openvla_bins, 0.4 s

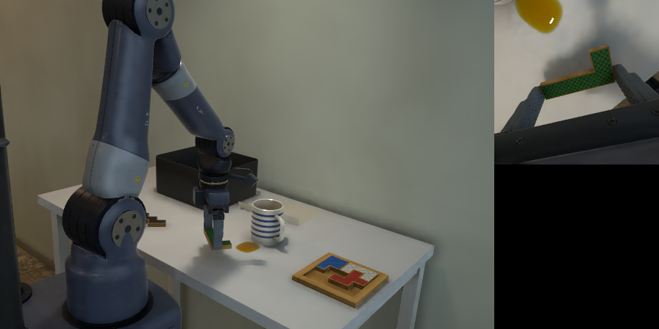R -80 161 1111, -5 95 30, 27 30 -92, 95. Base. Camera 534, 5 -96 -29

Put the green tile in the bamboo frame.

165 130 91 128 104 121 211 128 128 128
